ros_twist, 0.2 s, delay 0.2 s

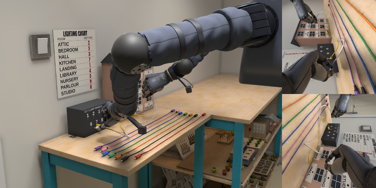R 599 -71 898, 74 -21 -65, 26 96 -1, 0, tips 15 36 124, 16 59 125, 6 44 67, -10 42 60, -22 41 54. L 583 253 839, 75 19 -63, -35 92 -15, 1, tips 15 -36 124, 16 -58 126, 7 -45 66, -10 -42 59, -22 -41 53. Base. Camera -183 1057 1199, 57 -79 -21, -81 -58 -1

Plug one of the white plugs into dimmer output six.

right_twist: {linear: {x: 0.031, y: 0.062, z: 0.015}, angular: {x: 0.00, y: -0.03, z: 0.38}}
right_gripper: {position: 0.000}
right_thumb: {thumb_x: 0.000, thumb_y: 0.000, thumb_z: 0.000}
right_index: {index_x: 0.000, index_y: 0.000, index_z: 0.000}
right_middle: {middle_x: 0.000, middle_y: 0.000, middle_z: 0.000}
right_ring: {ring_x: 0.000, ring_y: 0.000, ring_z: 0.000}
right_little: {little_x: 0.000, little_y: 0.000, little_z: 0.000}
left_twist: {linear: {x: 0.031, y: -0.036, z: -0.035}, angular: {x: -0.06, y: 0.01, z: -0.34}}
left_gripper: {position: 0.000}
left_thumb: {thumb_x: 0.000, thumb_y: 0.000, thumb_z: 0.000}
left_index: {index_x: 0.000, index_y: 0.000, index_z: 0.000}
left_middle: {middle_x: 0.000, middle_y: 0.000, middle_z: 0.000}
left_ring: {ring_x: 0.000, ring_y: 0.000, ring_z: 0.000}
left_little: {little_x: 0.000, little_y: 0.000, little_z: 0.000}
cmd_vel: {linear: {x: 0.000, y: 0.000}, angular: {z: 0.00}}
